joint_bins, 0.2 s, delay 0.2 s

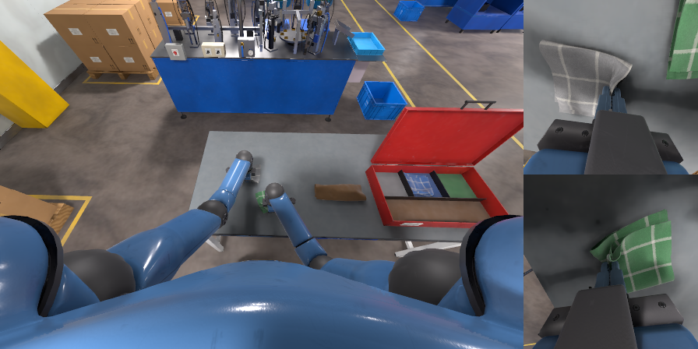R joints -26 2 90 -2 -88 -69, 430 -49 816, 9 1 -100, 99 10 9, 6. L joints -15 30 50 -1 -75 -77, 599 77 815, 9 0 -100, -99 5 -9, 7. Torso joints 759. Base. Head 0 58. Camera 97 0 1671, 53 0 -85, 0 -100 0

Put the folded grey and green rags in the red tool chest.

127 126 132 127 128 129 19 128 126 134 128 125 128 21 128 128 128 128 128 128
